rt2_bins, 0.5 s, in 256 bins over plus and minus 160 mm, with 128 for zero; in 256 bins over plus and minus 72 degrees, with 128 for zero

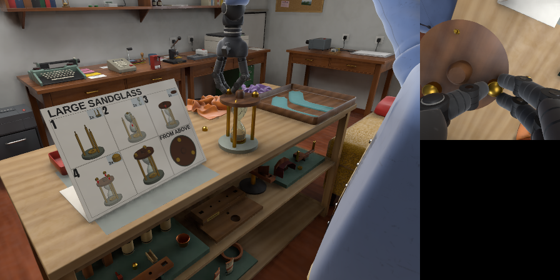R 677 -186 216, 0 0 -100, 95 32 0, 11, tips 0 -13 176, 15 20 178, -15 20 178. Base. Camera 24 578 493, 63 -64 -44, -71 -70 -1

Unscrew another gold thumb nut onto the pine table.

0 130 127 129 128 128 190 255 128 130 127 128 127 128 128 126 127 128 128 128
